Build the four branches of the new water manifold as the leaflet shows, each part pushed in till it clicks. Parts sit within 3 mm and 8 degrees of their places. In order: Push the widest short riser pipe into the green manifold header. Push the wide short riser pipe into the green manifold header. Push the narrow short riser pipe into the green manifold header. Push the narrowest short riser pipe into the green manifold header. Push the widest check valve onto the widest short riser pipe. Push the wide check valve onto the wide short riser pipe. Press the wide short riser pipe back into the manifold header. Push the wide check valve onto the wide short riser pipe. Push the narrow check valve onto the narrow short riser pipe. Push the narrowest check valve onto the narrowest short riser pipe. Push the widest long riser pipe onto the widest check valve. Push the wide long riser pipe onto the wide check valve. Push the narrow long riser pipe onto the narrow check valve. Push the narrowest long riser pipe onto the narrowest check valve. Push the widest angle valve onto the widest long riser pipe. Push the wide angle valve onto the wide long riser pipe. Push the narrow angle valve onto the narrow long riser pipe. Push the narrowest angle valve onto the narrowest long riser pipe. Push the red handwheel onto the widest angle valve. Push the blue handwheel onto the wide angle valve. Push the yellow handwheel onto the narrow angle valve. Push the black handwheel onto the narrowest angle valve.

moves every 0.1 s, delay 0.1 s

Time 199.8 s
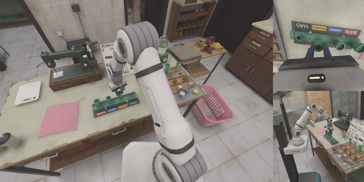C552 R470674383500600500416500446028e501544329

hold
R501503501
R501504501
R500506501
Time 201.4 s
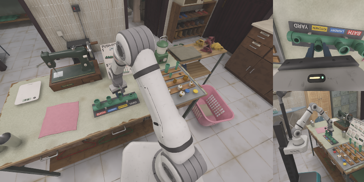C552 R470680384500600500415500447028e499548333

R500511500
R500501501
hold
hold
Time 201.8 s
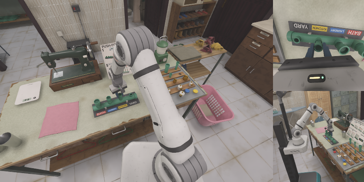C552 R470680384500600500415500447028e499548333

hold
hold
hold
R500499500
hold
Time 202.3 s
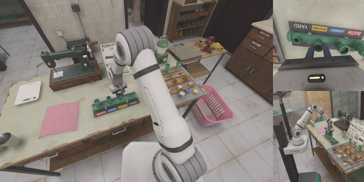C552 R470680383500600500415500447028e499548333

hold
R500499500500500500514
R500499500500500500510
hold
hold
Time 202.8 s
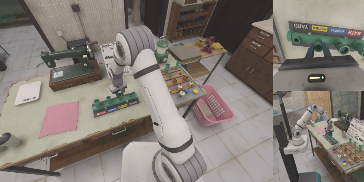C552 R470680383500600500415500447032e499548332

hold
hold
R500493500500500500511
R501482500
R504474502
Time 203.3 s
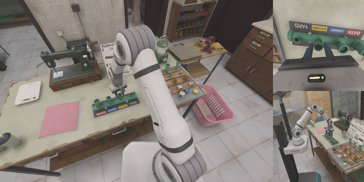C552 R470678383500600500415500447040e500548332

R511474506
R522480513
R534488521
R543494526
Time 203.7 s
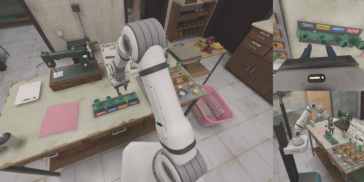C552 R477669387500600500415500447049e505542329

R546498528
R546501528
R546502528
R546503528500500500500
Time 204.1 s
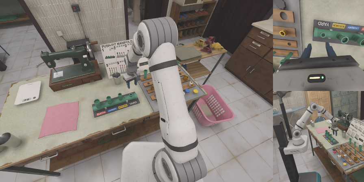C552 R495668398500600500415500447049e515543334

R546503529
R546503529
R546503528
R546502528
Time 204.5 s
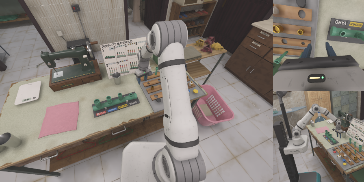C552 R515669410499600499415499447049e525547341

R546502528
R546503528
R546503528
R546503528
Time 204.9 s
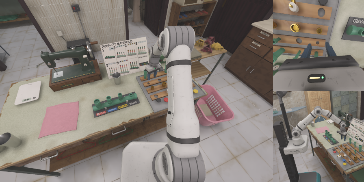C552 R534670422500600499415499447049e535553347

R546502529
R546503529
R546503529
R546504528
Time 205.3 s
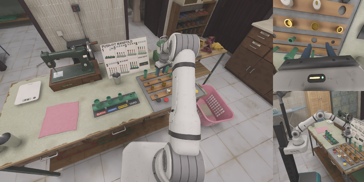C552 R553672433500600499415499447049e545563353

R546505528501500500500
R544507527
R541511525
R532515520
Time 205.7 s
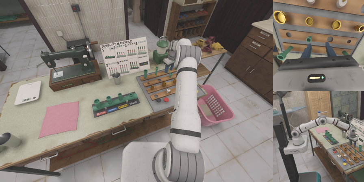C552 R572674444499600500415499447049e554578359

R519518512
R508514506
R503507502
hold
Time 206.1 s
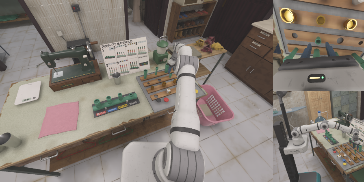C552 R580680449500600500415500447049e560592362

hold
hold
R500506498
R500513497
R500518497
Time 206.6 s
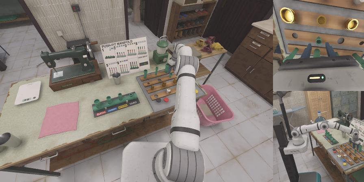C552 R580681449500600500415500447049e560593362

R500519499
R500518500
R501516500
R500510500
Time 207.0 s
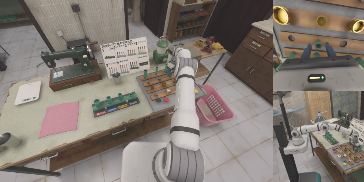C552 R580689448500600500415500447049e560597363

R500503500
hold
R500499500500500500465
hold
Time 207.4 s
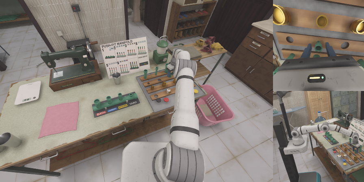C552 R580691448500600500415500447049e560599363

R500500500
hold
hold
hold
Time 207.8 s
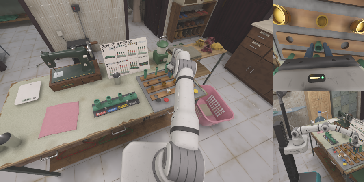C552 R580691448500600500415500447029e560599363

hold
hold
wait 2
R500487499
R499475499
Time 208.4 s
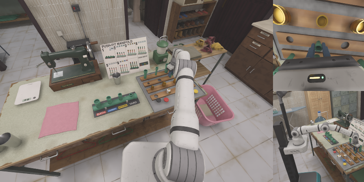C552 R580691448500600500415500447024e560599363

R494467496
R486471489
R473476482
R461482474
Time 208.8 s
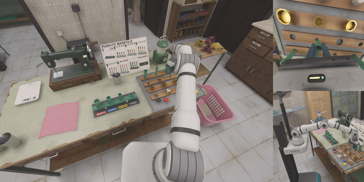C552 R577681446500600500415500447024e558587361

R455487470
R454490469
R454492469
R453493469
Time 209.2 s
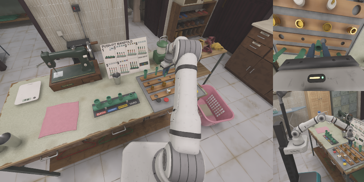C552 R560675435500600501416500447024e549568355

R453494469
R454494469500500500500
R454494469
R454494469
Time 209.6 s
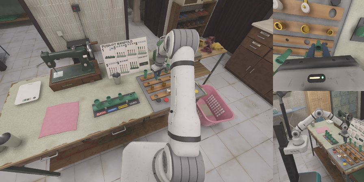C552 R541672423500600501415501447024e539556349

R453494469499500500500
R454494470
R454494469
R454494469
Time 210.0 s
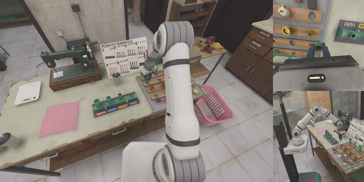C552 R521670410501600500415501447024e529547342

R453495469
R454497470
R457502472
R462507475
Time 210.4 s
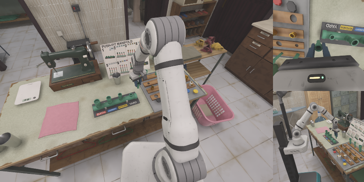C552 R502668398501600500415501447024e519542334

R475513483
R487516491
R496511497
R499504499
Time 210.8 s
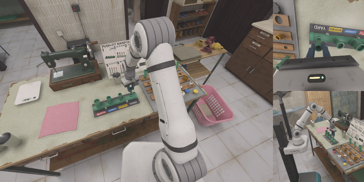C552 R490673391500600500415500447024e512543333

hold
R500500500
hold
R501502500
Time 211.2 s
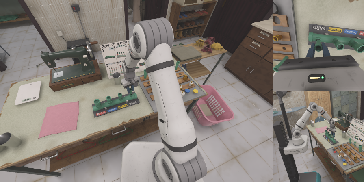C552 R490674390500600500415500447024e512543333

R501504500
R501506500
R500506500
R500505500
